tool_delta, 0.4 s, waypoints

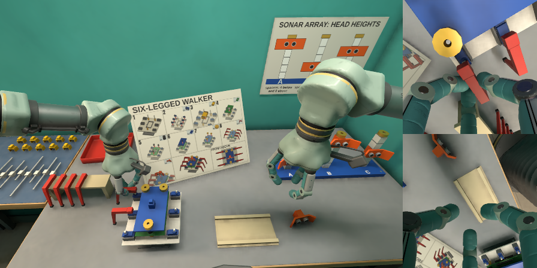R 206 378 293, 0 100 0, -84 0 -55, 31, tips 0 -23 147, 20 11 147, -20 12 147. L -226 501 374, -5 100 -7, 5 -7 -100, 6, tips 0 18 147, 7 -5 144, -5 -5 145. Base. Head -13 38. Camera 602, 0 62 79, 100 0 0

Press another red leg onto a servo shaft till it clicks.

R500500500500500500499t500500500i500500500m500500500 L500499509503500498494t500486494i490510492m508511493 B500500500 E500500
